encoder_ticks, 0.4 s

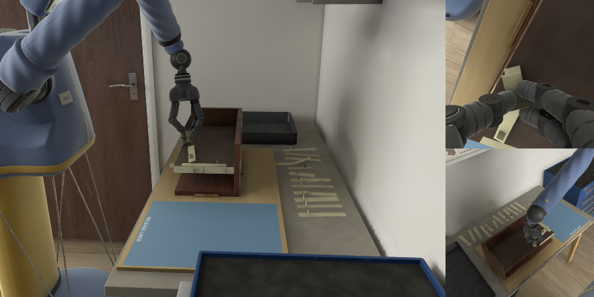R joints 131 11 -118 124 -68 22 170, 587 -12 184, 10 -22 -97, 90 43 0, 1, tips 0 -15 175, 15 6 177, -15 10 176. Torso joints 609. Base. Camera 815 -1462 649, -6 94 -34, 100 7 0
3538,2171,710,3456,1279,2294,3978,1,0,-15,175,15,6,177,-15,10,176,609,0,0,2048

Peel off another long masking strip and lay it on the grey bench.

3539,2160,709,3449,1285,2297,3983,0,0,-12,174,15,0,175,-15,10,176,609,0,0,2048
